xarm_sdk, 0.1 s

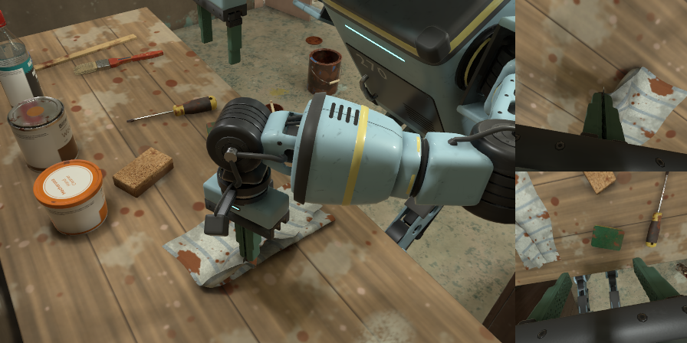R 465 -101 251, 0 0 -100, 5 -100 0, 84. L 603 226 107, 0 7 -100, 38 -92 -7, 2. Camera 824 600 672, -39 -62 -68, -85 53 0
right.set_servo_cartesian([465.3, -100.8, 251.1, 179.9, 0.0, 3.0])
right.set_gripper_position(652)
left.set_servo_cartesian([603.5, 225.8, 107.0, -176.1, -1.7, 22.6])
left.set_gripper_position(16)

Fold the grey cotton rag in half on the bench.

right.set_servo_cartesian([454.1, -58.4, 220.1, 179.9, 0.0, 5.5])
right.set_gripper_position(567)
left.set_servo_cartesian([603.5, 226.0, 106.9, -176.1, -1.7, 22.6])
left.set_gripper_position(0)
